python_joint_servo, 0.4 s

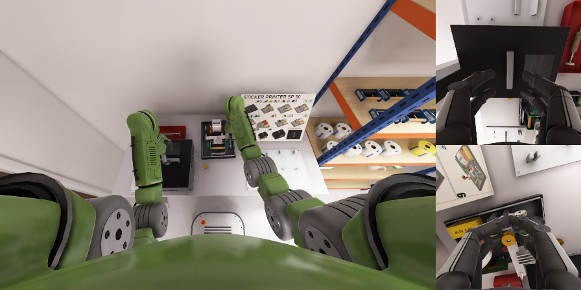R joints -14 18 28 55 135 126 -19, 573 -72 105, 0 0 -100, -98 19 0, 0, tips 18 -4 144, 18 5 145, -18 16 145, -18 -17 145. L joints 10 -38 79 72 118 151 -72, 409 253 187, 0 0 -100, 100 0 0, 46, tips 18 31 147, 18 -31 147, -18 -31 146, -18 31 147. Torso joints 847. Base. Head 0 60. Camera 101 1 827, 50 0 -87, 0 -100 0
right.servo_j([-0.251, 0.315, 0.497, 0.955, 2.362, 2.200, -0.335])
right.gripper.move(0.000)
right.move_thumb(0.018, -0.004, 0.144)
right.move_index(0.018, 0.005, 0.145)
right.move_middle(-0.018, 0.016, 0.145)
right.move_ring(-0.018, -0.017, 0.145)
left.servo_j([0.167, -0.655, 1.381, 1.264, 2.054, 2.629, -1.250])
left.gripper.move(0.046)
left.move_thumb(0.018, 0.031, 0.147)
left.move_index(0.018, -0.031, 0.147)
left.move_middle(-0.018, -0.031, 0.146)
left.move_ring(-0.018, 0.031, 0.147)
torso.move(0.847)
base.move(0.000, 0.000, 0.000)
head.move(0.002, 1.048)

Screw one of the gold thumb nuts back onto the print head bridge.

right.servo_j([-0.250, 0.313, 0.493, 0.966, 2.356, 2.212, -0.259])
right.gripper.move(0.001)
right.move_thumb(0.018, 0.026, 0.122)
right.move_index(0.018, -0.038, 0.108)
right.move_middle(-0.018, -0.029, 0.113)
right.move_ring(-0.018, 0.029, 0.113)
left.servo_j([0.166, -0.655, 1.381, 1.265, 2.054, 2.629, -1.250])
left.move_thumb(0.018, 0.030, 0.147)
left.move_index(0.018, -0.031, 0.146)
left.move_middle(-0.018, -0.032, 0.146)
left.move_ring(-0.018, 0.032, 0.147)
